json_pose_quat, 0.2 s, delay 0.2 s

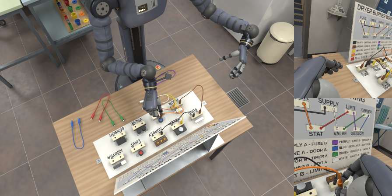R 583 -204 111, 49 14 -86, 64 -73 24, 1, tips 16 36 124, 16 59 125, 7 45 62, -10 43 56, -22 41 51. L 539 236 139, -15 -79 -59, -96 25 -9, 96, tips 15 12 123, 21 -106 124, 4 -106 125, -13 -107 122, -28 -104 102. Camera 941 -442 1131, -42 20 -89, 51 86 -4
{"right": {"position": [0.583, -0.204, 0.111], "rotation": [0.028, 0.892, 0.365, 0.265], "gripper": 0.001, "thumb": [0.016, 0.036, 0.124], "index": [0.016, 0.059, 0.125], "middle": [0.007, 0.045, 0.062], "ring": [-0.010, 0.043, 0.056], "little": [-0.022, 0.041, 0.051]}, "left": {"position": [0.539, 0.236, 0.139], "rotation": [0.334, 0.529, -0.718, 0.307], "gripper": 0.096, "thumb": [0.015, 0.012, 0.123], "index": [0.021, -0.106, 0.124], "middle": [0.004, -0.106, 0.125], "ring": [-0.013, -0.107, 0.122], "little": [-0.028, -0.104, 0.102]}}

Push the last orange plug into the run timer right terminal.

{"right": {"position": [0.616, -0.173, 0.096], "rotation": [0.007, 0.865, 0.350, 0.360], "gripper": 0.000, "thumb": [0.017, 0.044, 0.122], "index": [0.017, 0.052, 0.123], "middle": [0.007, 0.045, 0.063], "little": [-0.021, 0.041, 0.052]}, "left": {"position": [0.539, 0.236, 0.140]}}
